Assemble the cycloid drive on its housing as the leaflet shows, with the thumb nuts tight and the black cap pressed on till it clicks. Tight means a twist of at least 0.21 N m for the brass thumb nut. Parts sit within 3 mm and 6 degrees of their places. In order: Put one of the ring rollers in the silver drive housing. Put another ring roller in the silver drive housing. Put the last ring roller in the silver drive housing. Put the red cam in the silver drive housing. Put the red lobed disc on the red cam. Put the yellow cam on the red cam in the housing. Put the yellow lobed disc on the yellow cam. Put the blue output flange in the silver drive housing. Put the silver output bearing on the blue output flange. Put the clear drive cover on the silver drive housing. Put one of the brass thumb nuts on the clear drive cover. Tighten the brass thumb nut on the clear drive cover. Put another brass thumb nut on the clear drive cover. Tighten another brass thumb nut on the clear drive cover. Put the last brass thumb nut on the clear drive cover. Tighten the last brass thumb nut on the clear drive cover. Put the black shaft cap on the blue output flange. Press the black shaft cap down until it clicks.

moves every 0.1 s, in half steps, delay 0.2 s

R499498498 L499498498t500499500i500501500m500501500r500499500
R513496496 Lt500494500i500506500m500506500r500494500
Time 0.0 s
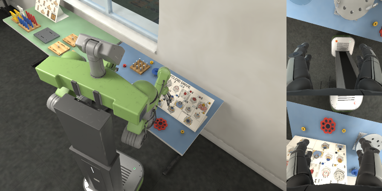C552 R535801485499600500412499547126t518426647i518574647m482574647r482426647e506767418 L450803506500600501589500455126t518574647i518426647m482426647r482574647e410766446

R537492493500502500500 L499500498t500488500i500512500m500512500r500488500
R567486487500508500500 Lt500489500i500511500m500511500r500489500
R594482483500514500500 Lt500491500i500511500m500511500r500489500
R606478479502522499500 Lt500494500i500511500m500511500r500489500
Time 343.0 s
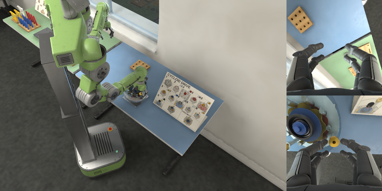C552 R502831514501600499591499459032t518476647i518524647m482524647r482476647e452755459 L428782633501600499404501471056t519536646i518464646m482464646r482536646e413743560

R503498499502474501500
hold
R499498497501500498500
hold
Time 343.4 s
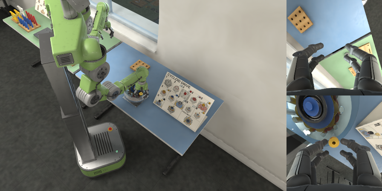C552 R504831515500600500600500501032t518476647i518524647m482524647r482476647e453754460 L428782633501600499404501471056t519536646i518464646m482464646r482536646e413743560

R499500497500500500500
hold
Rt500503500i500497500m500497500r500503500
R499498497500502500500t500505500i500495500m500495500r500505500
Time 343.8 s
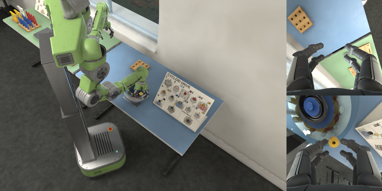C552 R504831514501600500600499501032t518476647i518524647m482524647r482476647e453754460 L428782633501600500404501471056t519536646i518464646m482464646r482536646e413743560

R498498495500506500500t500505500i500495500m500495500r500505500
R497500497500510500500t500505500i500495500m500495500r500505500
R495500496500514500500t500500499i500499500m500495500r500505500
R493500497500530500500t500510496i500487495m500488495r500512495
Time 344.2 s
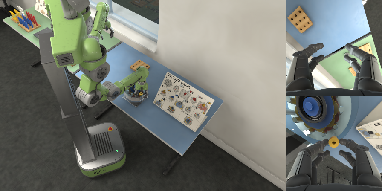C552 R504832514501600499600499497024t518480647i518520647m482519647r482482647e453754460 L428782633501600499404501471056t519536646i518464646m482464646r482536646e413743560

R491500496500550500500t500519492i500474488m500476488r500523488
R487498499501578498500t500523489i500466482m500472484r500528484
R484498502501602498500t500522490i500468484m500482490r500518490
R483498506500614500500
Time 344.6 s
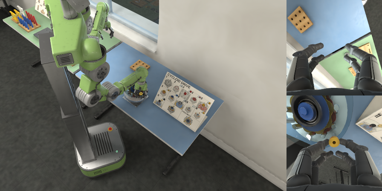C552 R502832514501600499592499461020t518482646i518518646m482505641r482495641e452755459 L428782633501600499404501471056t519536646i518464646m482464646r482536646e413743560

R484498509500618500500i500469485m500484492r500516492
R489498511500618500500t500521491i500470485
R493500512500618500500i500471486
R495500513500618500500t500521491m500485492r500515492e505504508
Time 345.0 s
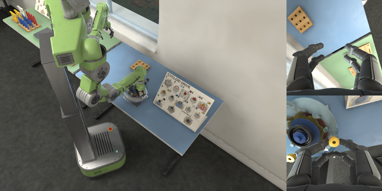C552 R498832516500600498542498409020t518482646i518518646m482505642r482495641e451758459 L428782633501600499404501471056t519536646i518464646m482464646r482536646e413743560

R499500514500618500500t501520492i500472487m500486493r500514493
R503500514500618500500
R508500514500620500500i500474488m500487493r500513493
R511500511500618500500t500519492r500513494
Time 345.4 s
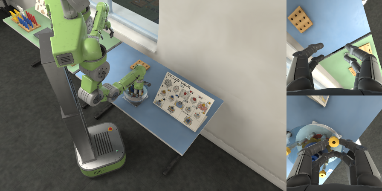C552 R497832522499600499449499414020t519482646i518517646m482505642r482495642e452760461 L428782633501600499404501471056t519536646i518464646m482464646r482536646e413743560

R514498508500618500500i500475489m500488494r500512494
R516498504500618500500
R515498499500618500500
R517496496500618500500
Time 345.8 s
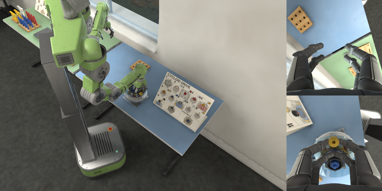C552 R500832526499600500401499483020t518482646i518517646m482505642r482495642e455762464 L428782633501600499404501471056t519536646i518464646m482464646r482536646e413743560

R516498493500618500500t500518493i500476490m500489495r500511495
R515498489501618498500
R513498484501618498500
R510500480500618500500
